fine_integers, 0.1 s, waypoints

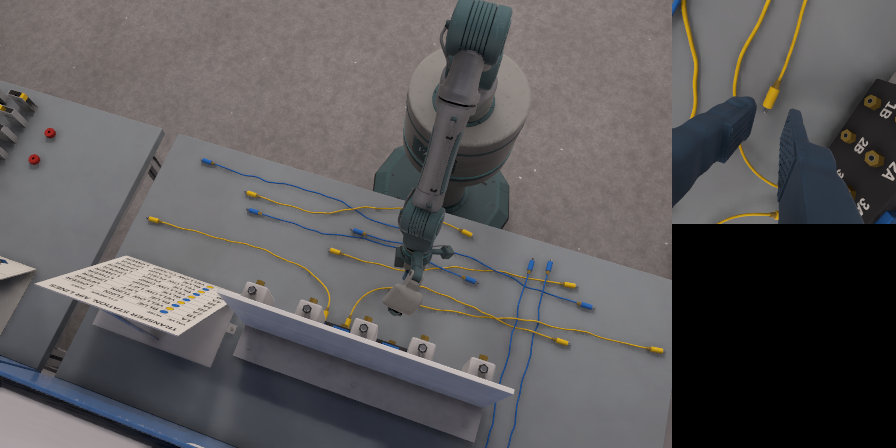R 582 192 82, 31 16 -94, 82 46 35, 26. Base. Camera 946 328 1437, -27 -26 -93, -60 80 -5
58209,19150,8241,14759,25183,4446,2557,0,0,0

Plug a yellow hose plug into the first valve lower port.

58183,20761,6936,16224,24204,4247,2556,39,92,1
